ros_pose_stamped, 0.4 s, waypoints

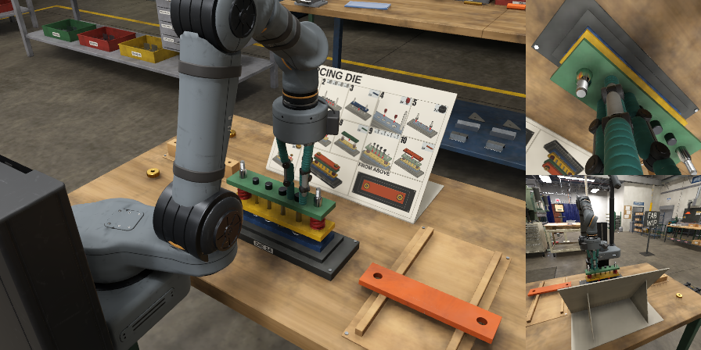R 400 -148 137, 1 0 -100, -100 10 -1, 19. Base. Camera -294 -560 686, 69 50 -53, 57 -82 -3
pose: {position: {x: 0.4001, y: -0.1481, z: 0.1366}, orientation: {x: -0.672, y: 0.741, z: -0.001, w: 0.004}}
gripper: {position: 0.0189}
base: {forward: 0.0000, left: 0.0000, turn_left: 0.000}

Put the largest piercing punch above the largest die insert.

pose: {position: {x: 0.4004, y: -0.1495, z: 0.1366}, orientation: {x: -0.672, y: 0.741, z: -0.001, w: 0.004}}
gripper: {position: 0.0339}
